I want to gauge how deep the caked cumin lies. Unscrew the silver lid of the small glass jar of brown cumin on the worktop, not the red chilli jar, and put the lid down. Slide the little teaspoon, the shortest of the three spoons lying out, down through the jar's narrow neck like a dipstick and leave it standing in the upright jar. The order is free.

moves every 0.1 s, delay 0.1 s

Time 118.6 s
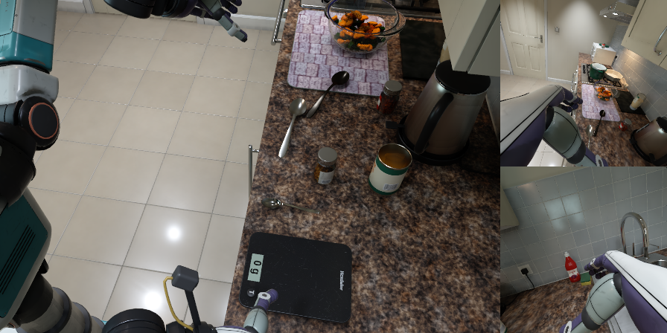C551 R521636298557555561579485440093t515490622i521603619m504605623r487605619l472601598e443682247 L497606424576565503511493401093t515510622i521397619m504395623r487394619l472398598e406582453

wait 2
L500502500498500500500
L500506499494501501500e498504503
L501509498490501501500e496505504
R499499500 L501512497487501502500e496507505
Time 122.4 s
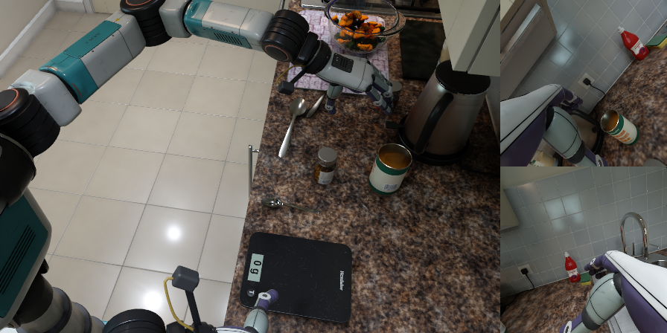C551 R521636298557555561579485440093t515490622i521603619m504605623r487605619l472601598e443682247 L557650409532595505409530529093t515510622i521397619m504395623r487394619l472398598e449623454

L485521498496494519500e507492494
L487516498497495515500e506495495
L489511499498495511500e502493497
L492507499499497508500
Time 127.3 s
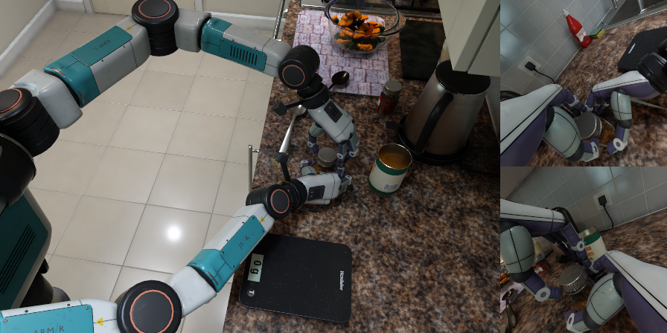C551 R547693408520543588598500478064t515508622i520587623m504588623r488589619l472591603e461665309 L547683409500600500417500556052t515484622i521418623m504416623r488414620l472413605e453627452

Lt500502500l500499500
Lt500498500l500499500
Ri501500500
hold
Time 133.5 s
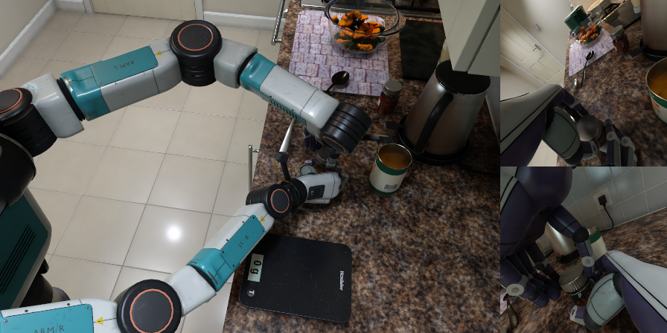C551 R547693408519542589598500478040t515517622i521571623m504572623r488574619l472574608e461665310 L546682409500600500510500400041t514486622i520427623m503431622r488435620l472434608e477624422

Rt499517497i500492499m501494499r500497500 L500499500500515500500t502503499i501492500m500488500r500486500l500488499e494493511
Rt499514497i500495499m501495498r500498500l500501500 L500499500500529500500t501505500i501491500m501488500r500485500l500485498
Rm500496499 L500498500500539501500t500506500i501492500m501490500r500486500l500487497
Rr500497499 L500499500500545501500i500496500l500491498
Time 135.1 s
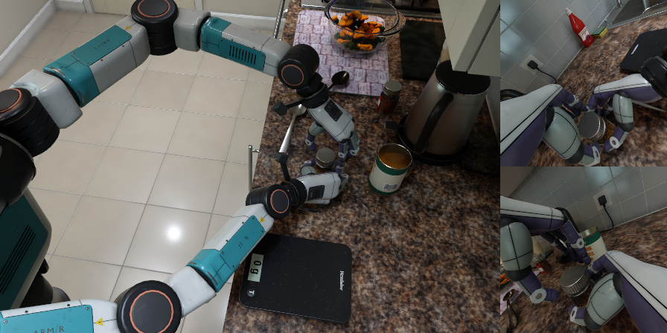C551 R547693408520542589598500478040t514517622i521571623m504573623r488575620l472575608e460665310 L547682408500600500420500559061t515490622i521415623m504415623r488414620l472413605e453627452

L499500499500544500500
L498501498500545500500
Rm500495498r500499500 L498500498500543500500i501499499
L499500498500529500500
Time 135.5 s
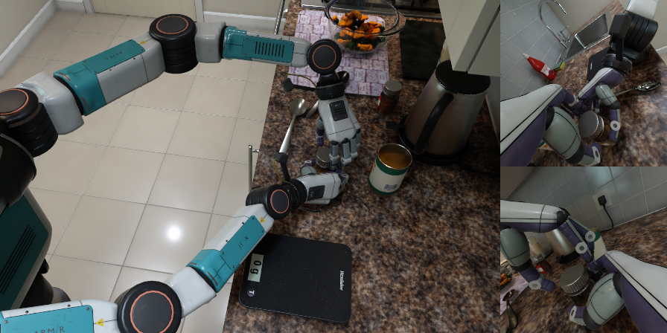C551 R547693408520542589598500478040t515517622i521571623m504573623r488574619l472575608e461665310 L547682408500600500465500594060t515490622i520416623m504415622r488414620l472413605e462633443

L499500499501512501500i501500500
Lm500498501
L499500500501500500500m500497501
L500500499
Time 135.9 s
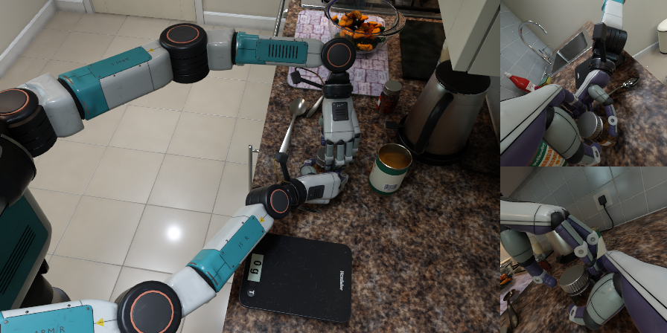C551 R547693409520542589598500478040t516517622i521572623m504573622r488574619l472575608e461665310 L547682408500600499491501600060t515490622i521415623m504416623r488414620l472413605e469634436

Rt501515497i499493499r500498500
Rt501517496i499492499m501494499 Lm500497501
Rt501518496 L500500499t500499500i499501500m500502500r500501500l500502501
Rt500513497i500494499m500495499 Lt500497501i499504500m500505500r500504500l500504501
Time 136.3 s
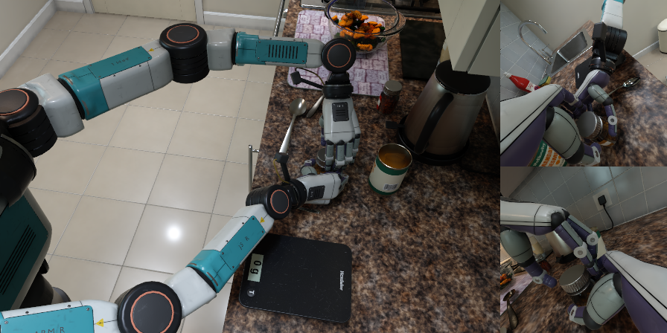C551 R547693408520542589598500478040t516517622i520572623m504573622r488574619l472575608e461665309 L547682408500600500491500600060t515490622i522415623m504416623r488414620l472413605e469634436

Rt500514497i500493499m500494498 L500501500m500505500l500505501
Rt500513497 Lt500496500i500503500m500505500r500504500
Rm500495499 Li500503500m500505500r500504500
Lt500497500m500506500r500505500
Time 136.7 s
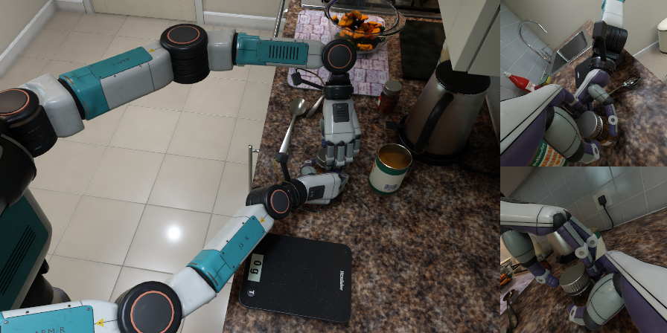C551 R547693408520542589598500478040t516517622i521571623m504572622r488574619l472575608e461665310 L547682408500600500491500600051t515487622i521419623m504422623r488418620l472418606e469634436

Lt500497500i500502500m500505500r500505500l500503501
Lt500497500i500502500m500505500r500506500l500506501
Lt500496500i500502500m500501500r500506500l501509501
Lt500496500i500503500r500506500l501502500
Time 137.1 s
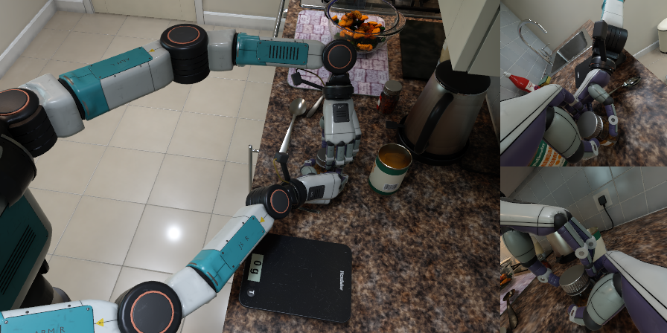C551 R547693408520542589598500478040t516517622i521572623m504573623r488574619l472575608e461665310 L547682408500600500491500600044t515483622i521422623m504427623r488425620l472423607e469634436

Li500504500r500506500l500502500
Lt500496500i500506500r500506500l500504500
Lt500495500i500503500r500506500l500508501
Lt500495499i500504499m500502499r500501500l500505501
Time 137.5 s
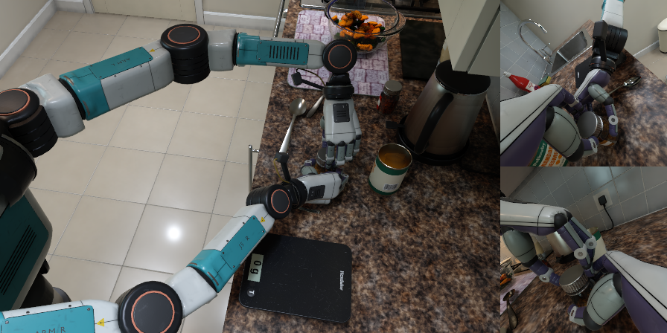C551 R547693408520542589598500478040t516517622i521571623m504572623r488574619l472575608e461665310 L547682408500600500490500600040t515481622i521425623m504427623r488432620l472428607e469634436

Lt501488497i500508499m500504499
Lt501482495i500512498m500507498
hold
Lt502482495i500513498m500507498r500501500
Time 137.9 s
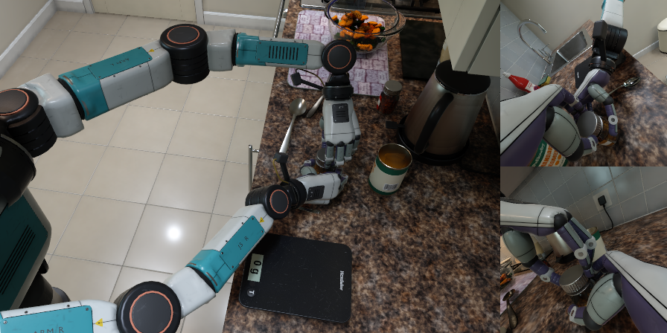C551 R547693408520542589598500478040t516517622i521571623m504572623r488574619l472575608e460665309 L547682408500600500491500600037t515478622i521425623m504427623r488433620l472431608e469634436

hold
hold
hold
L499499500
Lt502484496
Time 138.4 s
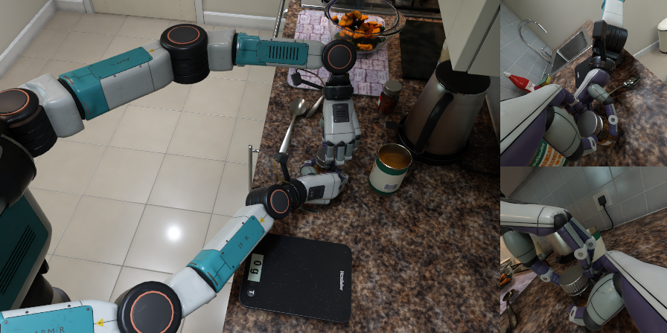C551 R547693408520542589598500478040t516517622i521571623m504572623r488574619l472575608e461665310 L547682408500600500490500600037t515478622i521425623m504428623r488433620l472431608e469634436

Lt501488497i499510499m500505499
Ri500495500 L499499500500496500500
L500499500500482500500
L500499501500468500500t502487497e475495528
L499499502500460500500t503486497
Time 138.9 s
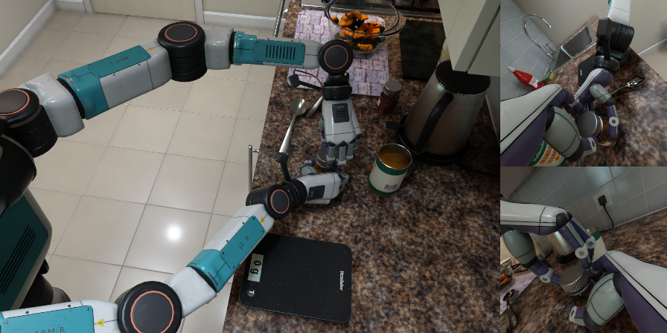C551 R547693408520542589598500478041t516517622i521572623m504573623r488574619l472575608e461665310 L547682408500600500478500598037t514479622i521426623m504428623r488433620l472431608e466634439

Rt500514497i500492498m501494498 L500499501500457499500t503483496i499512499m501505499
Rt500513498i500493499 L500499500500458499500t503481495i499513498
L500499501499460499500
Rt500515497i500493499r500497500 L500499501499462500500
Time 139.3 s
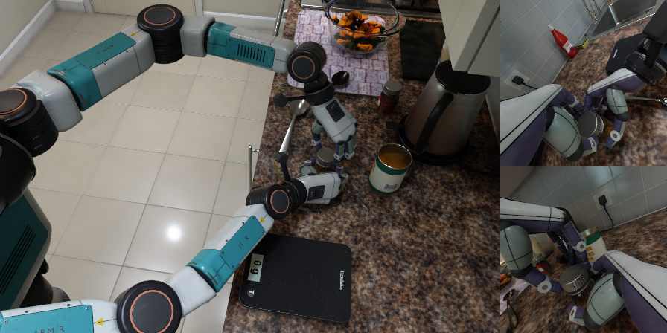C551 R547693408519542589598500478040t516517622i521572623m504573623r488574620l472575608e461665310 L547682408500600501425499567037t515479622i521426623m504429623r488433620l472431608e454631451

Rt500514497r500498500 L500499500499462500500i499512498e496491503
Rt500516497i499492499r500497499 L501500500500461500500e502496498
Rt501517497i499491499m500493498r500496499 L500500501500457500500
Rt501518496i499490498 L500500501500453499500
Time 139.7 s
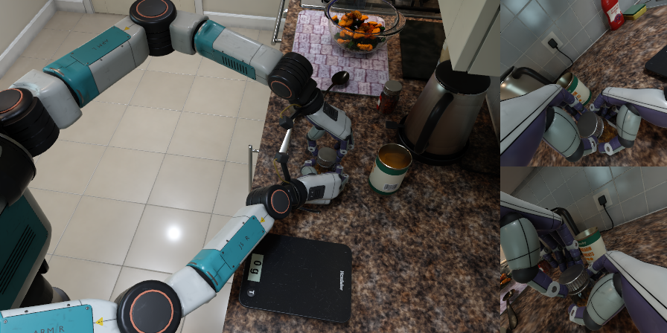C551 R547693408520542589598500478040t515517622i521572623m505573623r488574620l472575608e461665310 L547682409499600500401499514036t515479622i521426623m504429623r488433620l472431608e452629452

Rr500497500 L501500502501452499500
Rm500492498 L501500502501452500500
L500500502500451500500
L499500502501451500500e531496468
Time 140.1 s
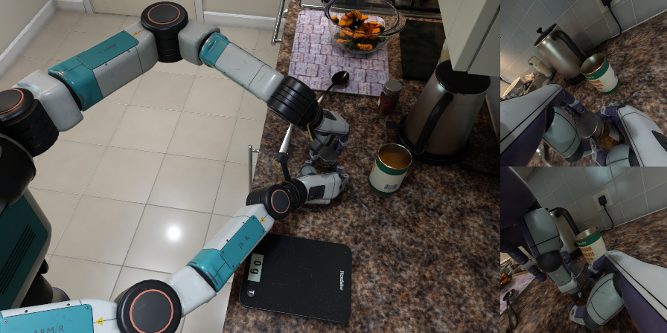C551 R547693408519542589598500479040t516518622i521573623m504573623r488574620l472575608e461665310 L547682409500600499416499446037t514480622i521427623m504430623r488433620l472431608e460628446

L499500502501452500500
L500500502501452500500e529499463
L499501502501454501500
L498501501501462501500t505480495i500510498
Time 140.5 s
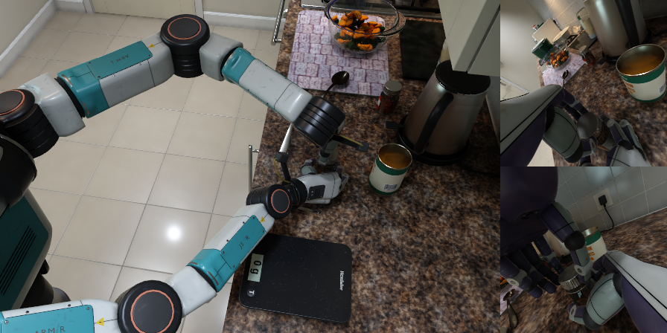C551 R547693409519542589598500479040t517518622i521573623m504573623r488574620l472575608e461665310 L547682409501600499473499404037t514480622i521427623m504430623r488433620l472431608e472627432

Rt498517496r500496499 L498499500501478501500e511498481
L499496501
L499490502
L499486501e500490499
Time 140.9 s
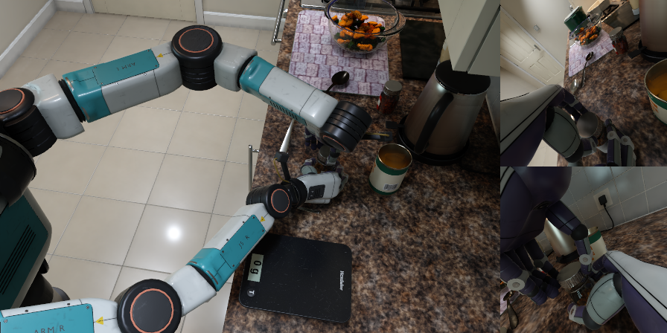C551 R547693408519542589598500478040t517518622i521573623m504572623r487573619l472575608e460665310 L547681409501600500509500400037t515480622i521427623m504430623r488433620l472431608e477627423

L499483500e500482498
Rt498515497i500492499m501494498r500498500e500500500 L499484499t503484496i499510499m500503499e499482497
Rt498513498i500494500m501495499r500499500 L499487500t502487497i499510499e500486497
L499491500t501487497e499492499
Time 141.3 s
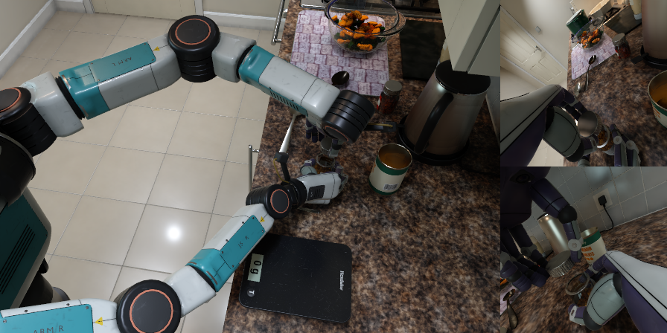C551 R547693408520542589598500478040t515517622i520571623m504572623r487573619l472575608e460665310 L546674409500600500509500400037t517479622i521426623m504429623r488433620l472431608e477621423

Rr500498500 Le500496499
Lt500487497
hold
hold
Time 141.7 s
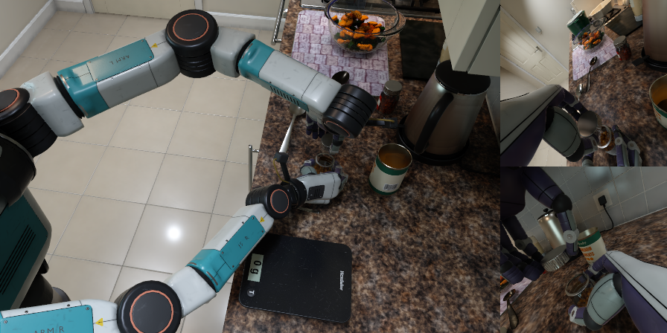C551 R547693408520542589598500478040t514516622i521571623m505572623r487573620l472575608e461665310 L546672409500600500509500400037t517479622i521425623m504429623r488433620l472431608e476618422

hold
hold
Rt500509499i500497500m500497499 L502498510500502500500
Rt500501500i500499500m500499500r500499500 L505498521500504500500
